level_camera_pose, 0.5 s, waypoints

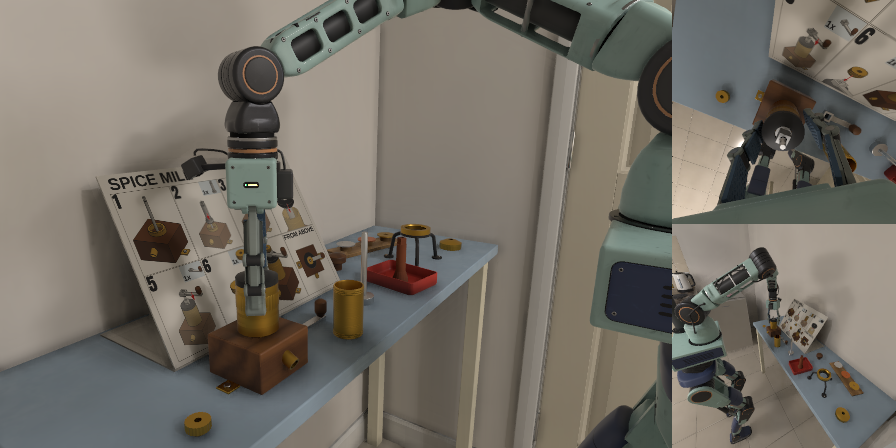R -107 237 602, 0 100 0, -11 0 99, 68. Base. Camera 357, 0 23 97, 100 -1 0
R473559401500600500489500599068 B500500500

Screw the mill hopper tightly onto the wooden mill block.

R473559401500600500489500599048
